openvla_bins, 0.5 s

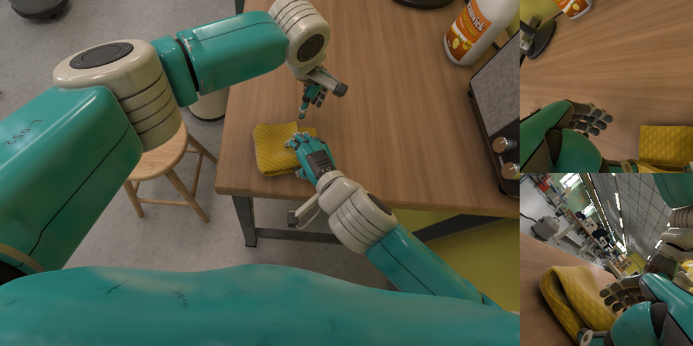R 57 -26 437, -26 -9 96, -29 -94 -17, 34, tips 10 9 82, 13 53 83, 2 52 83, -8 53 80, -18 54 72. L 88 -115 448, -8 64 76, -62 57 -54, 40, tips 9 -6 83, 14 -56 83, 2 -56 83, -8 -56 80, -18 -58 72. Camera 414, 0 -41 -91

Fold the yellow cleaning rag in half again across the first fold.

129 132 129 128 128 128 62 128 135 128 128 120 128 128 120 128 128 122 128 128 122 128 128 128 128 128 128 128 161 128 128 128 128 128 128 128 128 128 128 128 128 128 128 128
